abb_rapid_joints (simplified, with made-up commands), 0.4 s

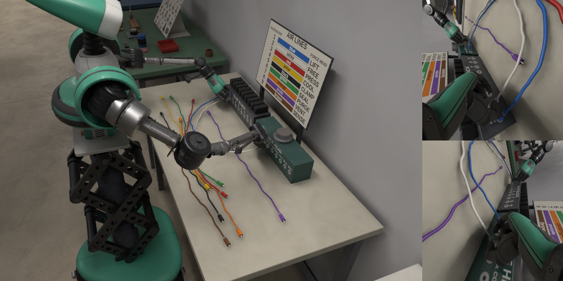R joints 58 36 -70 65 101 -39 -97, 623 -149 45, 54 1 -84, -3 100 -1, 11, tips 18 28 106, 18 66 108, 7 44 73, -10 40 65, -21 39 59. L joints 45 44 -45 67 90 -51 -107, 614 281 58, 58 9 -81, 2 99 13, 11, tips 18 -29 107, 18 -65 108, 7 -44 72, -10 -41 66, -21 -39 59. Torso joints 321. Base. Camera 6 -1169 982, 27 74 -61, 94 -35 0
T_ROB_R: MoveAbsJ [57.8,36.2,-69.6,64.8,100.5,-38.6,-96.9], v10, fine, tool0;
T_ROB_R: g_MoveTo 11.3;
T_ROB_R: Set_thumb [17.5,28.5,106.3];
T_ROB_R: Set_index [17.8,65.5,107.5];
T_ROB_R: Set_middle [6.5,44.0,73.3];
T_ROB_R: Set_ring [-9.7,40.4,65.3];
T_ROB_R: Set_little [-21.2,39.4,59.0];
T_ROB_L: MoveAbsJ [45.1,43.8,-45.3,67.0,90.1,-51.1,-106.9], v10, fine, tool0;
T_ROB_L: g_MoveTo 10.9;
T_ROB_L: Set_thumb [17.8,-28.6,106.8];
T_ROB_L: Set_index [17.5,-65.2,107.8];
T_ROB_L: Set_middle [6.5,-43.8,72.4];
T_ROB_L: Set_ring [-10.1,-40.6,65.5];
T_ROB_L: Set_little [-21.2,-39.3,59.1];
Set_torso [321.2];
Set_base [0.0,0.0,0.0];

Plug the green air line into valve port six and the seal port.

T_ROB_R: MoveAbsJ [59.0,47.4,-77.0,84.9,83.6,-27.0,-72.2], v300, fine, tool0;
T_ROB_R: g_MoveTo 11.2;
T_ROB_R: Set_thumb [17.6,28.8,106.2];
T_ROB_R: Set_index [17.8,65.3,107.4];
T_ROB_R: Set_middle [6.5,44.1,73.6];
T_ROB_R: Set_ring [-9.7,40.8,65.9];
T_ROB_R: Set_little [-20.9,39.4,59.1];
T_ROB_L: MoveAbsJ [28.7,57.2,-39.7,88.4,89.5,-32.5,-91.8], v300, fine, tool0;
T_ROB_L: g_MoveTo 10.7;
T_ROB_L: Set_thumb [17.9,-28.4,106.6];
T_ROB_L: Set_index [17.5,-65.1,107.6];
T_ROB_L: Set_middle [6.5,-43.8,73.9];
T_ROB_L: Set_ring [-10.3,-40.6,65.3];
T_ROB_L: Set_little [-20.6,-39.5,59.6];
Set_torso [320.3];
Set_base [-0.1,0.0,0.0];
